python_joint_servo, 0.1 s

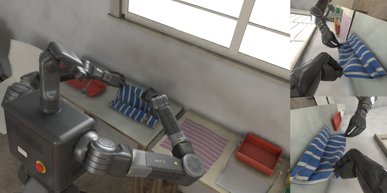R joints 70 48 -59 115 60 -48 -34, 565 -104 880, 68 3 -73, 9 99 12, 0, tips 15 40 125, 23 49 125, 3 48 126, -13 47 122, -28 49 109. L joints 63 45 -48 123 52 -54 -31, 539 87 904, 73 -4 -68, -8 99 -15, 0, tips 14 -42 125, 22 -51 126, 4 -51 126, -12 -47 122, -28 -49 109. Torso joints 179. Base. Camera -319 -608 1757, 65 41 -64, 58 -81 7
right.servo_j([1.230, 0.842, -1.023, 2.001, 1.050, -0.836, -0.587])
right.gripper.move(0.000)
right.move_thumb(0.015, 0.040, 0.125)
right.move_index(0.023, 0.049, 0.125)
right.move_middle(0.003, 0.048, 0.126)
right.move_ring(-0.013, 0.047, 0.122)
right.move_little(-0.028, 0.049, 0.109)
left.servo_j([1.094, 0.786, -0.846, 2.139, 0.908, -0.948, -0.540])
left.gripper.move(0.000)
left.move_thumb(0.014, -0.042, 0.125)
left.move_index(0.022, -0.051, 0.126)
left.move_middle(0.004, -0.051, 0.126)
left.move_ring(-0.012, -0.047, 0.122)
left.move_little(-0.028, -0.049, 0.109)
torso.move(0.179)
base.move(0.000, 0.000, 0.000)

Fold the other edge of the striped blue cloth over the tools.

right.servo_j([1.173, 0.877, -1.010, 2.095, 0.914, -0.802, -0.530])
right.gripper.move(0.001)
right.move_thumb(0.018, 0.062, 0.116)
right.move_index(0.020, 0.037, 0.120)
right.move_middle(0.005, 0.041, 0.123)
left.servo_j([1.031, 0.814, -0.836, 2.221, 0.793, -0.913, -0.507])
left.move_thumb(0.019, -0.072, 0.110)
left.move_index(0.019, -0.033, 0.118)
left.move_middle(0.005, -0.042, 0.121)
left.move_ring(-0.012, -0.048, 0.122)
